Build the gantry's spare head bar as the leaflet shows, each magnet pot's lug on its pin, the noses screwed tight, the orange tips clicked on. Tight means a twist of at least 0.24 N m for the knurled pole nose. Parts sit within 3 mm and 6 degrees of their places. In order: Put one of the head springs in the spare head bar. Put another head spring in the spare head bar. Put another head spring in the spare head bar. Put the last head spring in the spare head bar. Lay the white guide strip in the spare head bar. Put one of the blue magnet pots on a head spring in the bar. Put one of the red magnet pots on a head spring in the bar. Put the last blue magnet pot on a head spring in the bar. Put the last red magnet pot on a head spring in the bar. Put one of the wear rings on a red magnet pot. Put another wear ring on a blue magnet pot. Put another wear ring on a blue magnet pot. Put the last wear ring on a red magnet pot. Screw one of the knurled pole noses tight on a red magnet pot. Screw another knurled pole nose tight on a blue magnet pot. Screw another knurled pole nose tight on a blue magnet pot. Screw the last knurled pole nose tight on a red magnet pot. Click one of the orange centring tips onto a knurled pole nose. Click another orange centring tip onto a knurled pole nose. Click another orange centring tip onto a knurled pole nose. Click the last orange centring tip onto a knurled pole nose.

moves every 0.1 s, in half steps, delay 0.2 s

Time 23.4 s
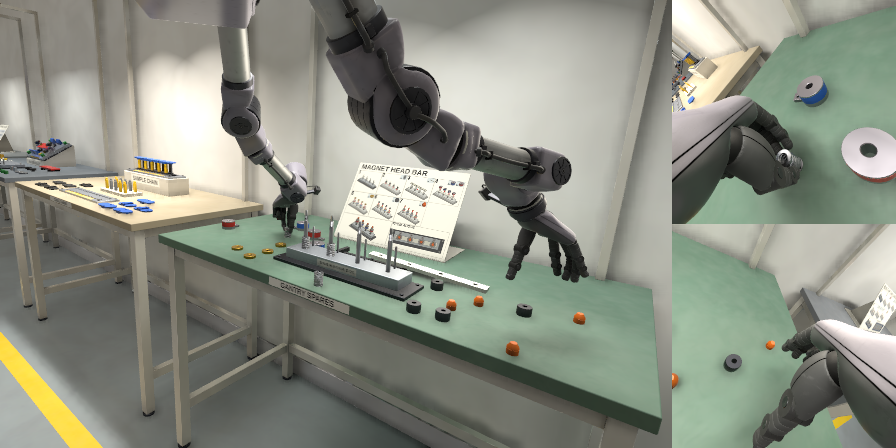C513 R601563435500600500597500522096t515488623i526605624m505606625r484606622l460602603e515491380 L461586591500600500538500408021t515471625i522436625m505435625r489460566l473463559e439493507

Lt501483495i499509498
Lt501486496r500500497l500500498
L500486500t501487496r500500497l500500498
L502464497t501489497i500506498m500506498l500500498
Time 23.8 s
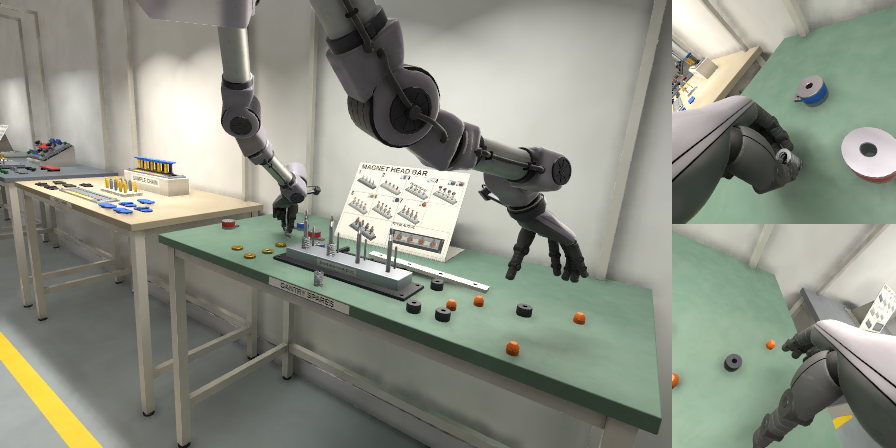C513 R601563435500600500597500522096t515488623i526605624m505606625r484606622l460602603e515491380 L461586591500600500538500408015t515468624i522439625m505436624r489459562l473463556e439493507

L514444478500496500500t501492498i500504499m500504499r500500497l500500498
L534430446500494500500t501494498i500503499m500503499l500499498
L551430414500492500500t500496499i500502499m500502499r500499497l500499498
L563436395500492500500t500498499i500501499
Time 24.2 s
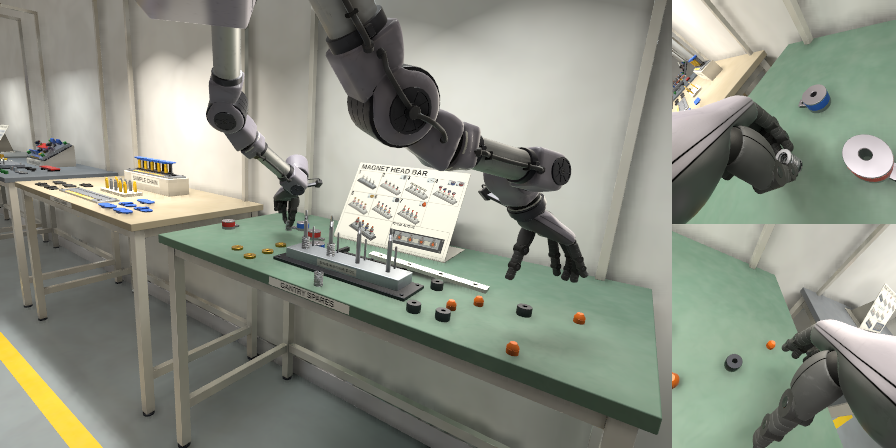C513 R601563435500600500597500522096t515488623i526605624m505606625r484606622l460602603e515491380 L465576587500600501540501409016t515469624i522438625m505436625r488459559l473462554e426489508

L568446387497492501500t500497499r500499500l500499499
L572450384497492501500t501494498i500503499m500504499r500499500
L571454386497492501500t501490497i500505499m500505498
L572454384498490499500t501487496i500506498m500507498r500499499l500499499
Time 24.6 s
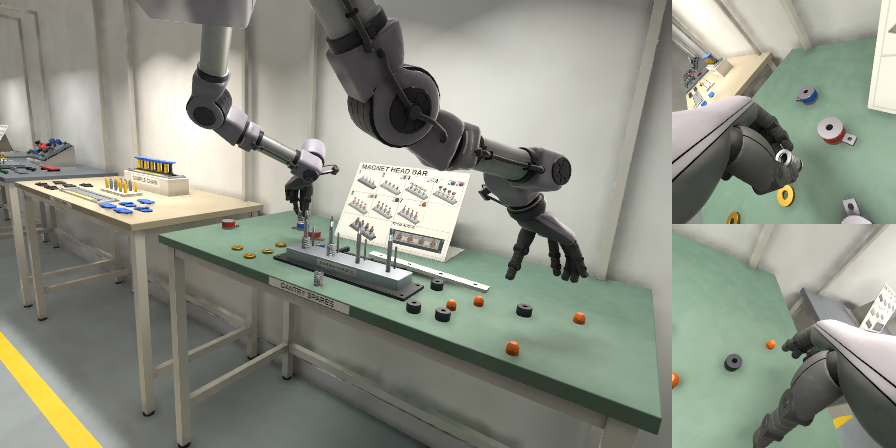C513 R601563435500600500598500522096t515488623i526605624m505606625r484606622l460602603e515491380 L478564564500600501545501411017t515469624i522438625m505436625r488458558l473461552e420490504

L572454384498490499500t501487496
L573452383497490501500
L573454383497492501500t501488497r500500499
L574452381499492502500
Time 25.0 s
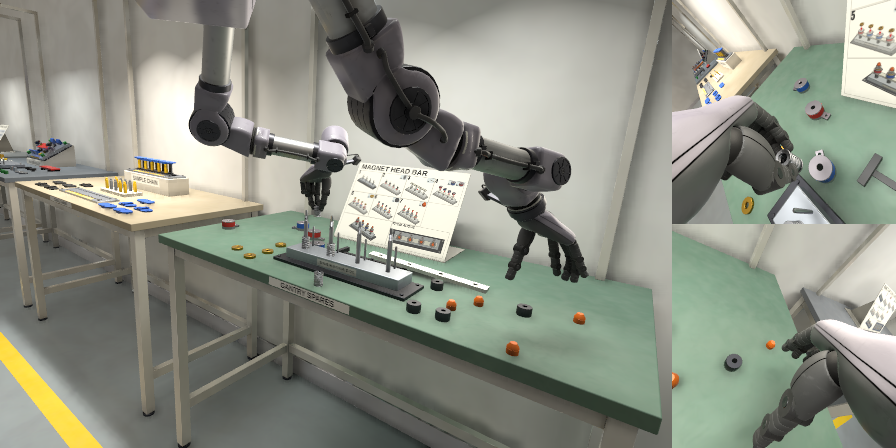C513 R601563435500600500597500522096t515488623i526605624m505606625r484606622l460602603e515491380 L492554541500600501551501414016t515468623i522439624m505436625r488457557l472460551e428501489

L574452381499492502500
L573454383500490500500t501490497i500505499m500506498
L573462383498490499500i500504499
L569480390497492501500t500492498m500505498
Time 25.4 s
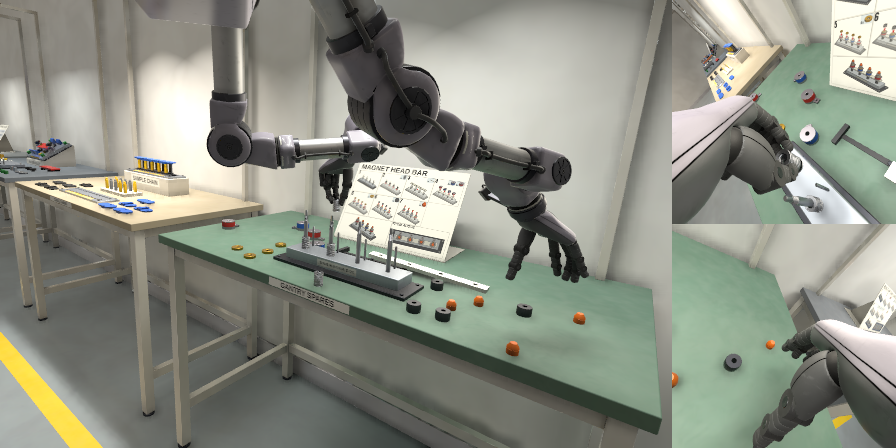C513 R601563435500600500597500522096t515488623i526605624m505606625r484606622l460602603e515491380 L506544518500600501556501417016t515468624i522439624m505436625r488457556l472460551e446510466

L558500411499494502500
L534520446500496500500t500493498i500503499m500504498
L515526476t501493498
L503518495t501494499m500504499
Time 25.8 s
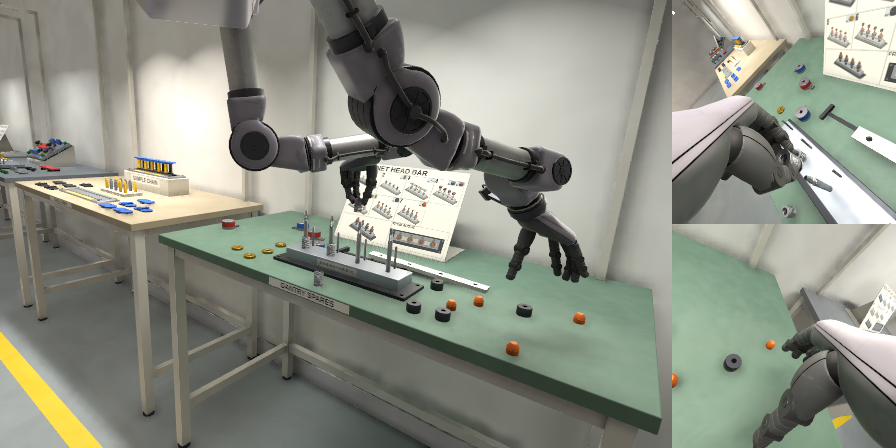C513 R601563435500600500598500522096t515488623i526605624m505606625r484606622l460602603e515491380 L518543500500600500560501420016t515469624i522439625m505436625r488457556l472460551e460509447

L502506497t501493499
Lt500492498i500504499
hold
L499502502t500495499i500503500m500503499
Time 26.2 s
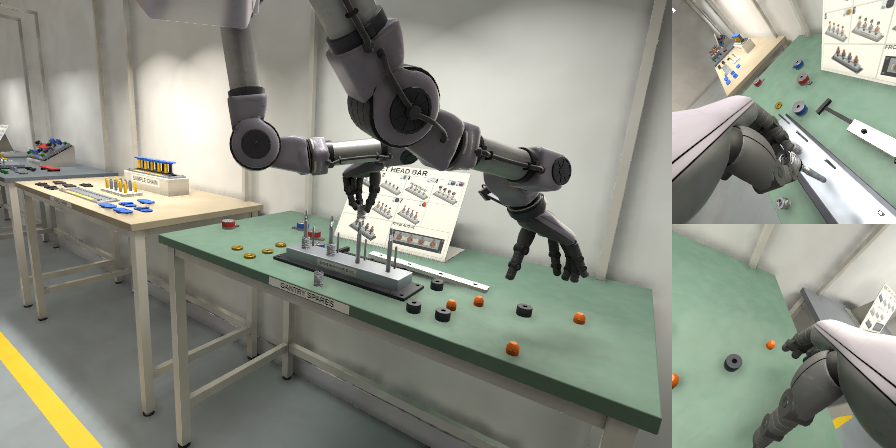C513 R601563435500600500597500522096t515488623i526605624m505606625r484606622l460602603e515491380 L518546499500600500560500420017t515469624i522439624m505436625r488457556l472460551e460509446

L500510504t500497499i500502500r500500501l500500501
L500522504t500498499i500501500m500502499r500501502l500501502
L499536502t500498500r500501503l500501503
L500556500t500498500r500501504l500501503
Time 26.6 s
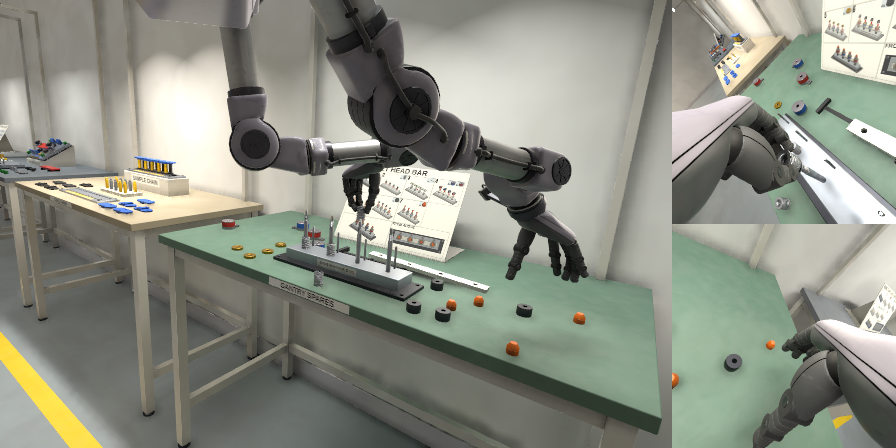C513 R601563435500600500597500522096t515488623i526605624m505606625r484606622l460602603e515491380 L518548499500600500560500420017t515470624i522439625m505436625r488458557l472460552e459509447

L500576500
L500588500m500501500r500501503l500501502
L500592500t501498499i500499500
L500582500t500499500i500499500
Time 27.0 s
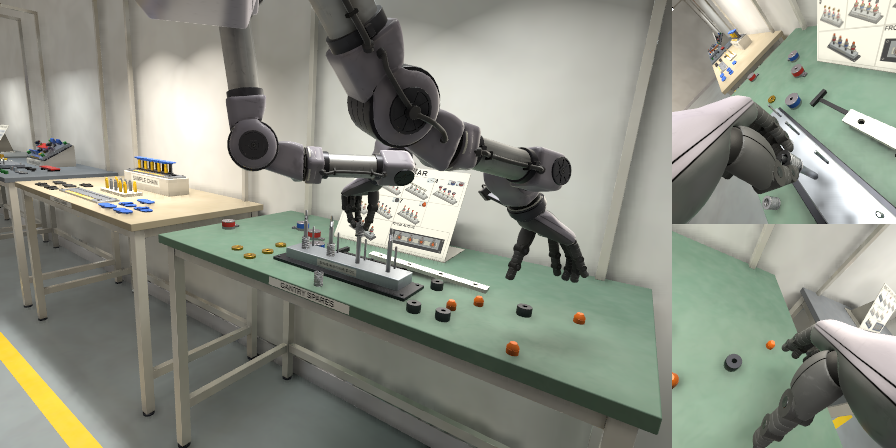C513 R601563435500600500597500522096t515488623i526605624m505606625r484606622l460602603e515491380 L518562499500600500561500420018t515471625i522439625m505436625r488459561l473461555e458510448

L500562500t499500500i500501500m500501500r500499499l500499499
L500536500t500501500i500501500m500500499
Lt500501500i500499500m500499500
Lt500501500
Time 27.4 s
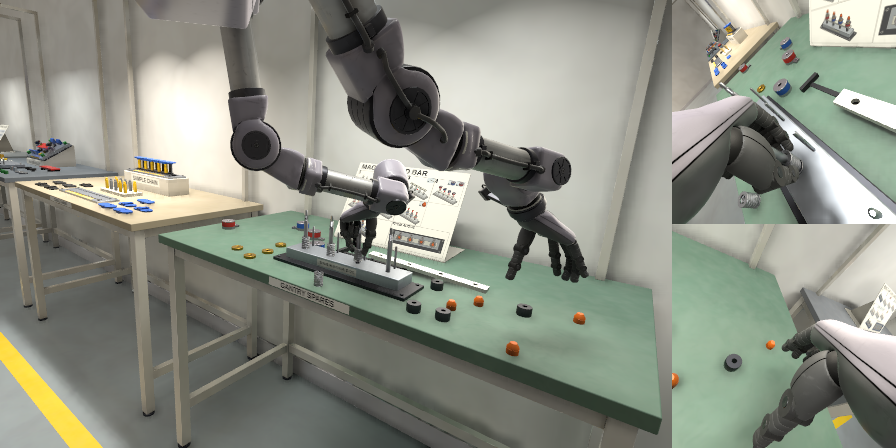C513 R601563435500600500597500522096t515488623i526605624m505606625r484606622l460602603e515491380 L518576499500600500560500420019t514471625i522438625m505436626r488459561l473461555e460510449

Lt500502500i500498500m500498500
Lt500505500i500495500m500495500
Lt500506500i501492500m500494500r500501502l500501502
L500490500r500501504l500501503
